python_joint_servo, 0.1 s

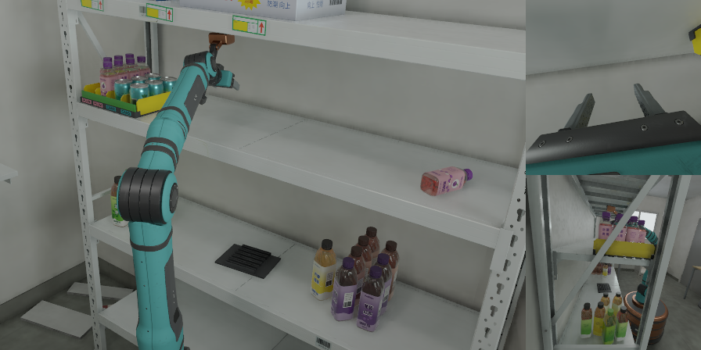R joints -16 -12 88 -17 43 18, 680 131 621, 90 5 -44, -6 100 -2, 71. Base. Camera -874 -625 1043, 85 33 -40, 38 -92 5
arm.servo_j([-0.279, -0.218, 1.534, -0.304, 0.743, 0.308])
arm.gripper.move(0.071)
base.move(0.000, 0.000, 0.000)

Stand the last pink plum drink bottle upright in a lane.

arm.servo_j([-0.132, -0.195, 1.505, -0.253, 0.801, 0.237])
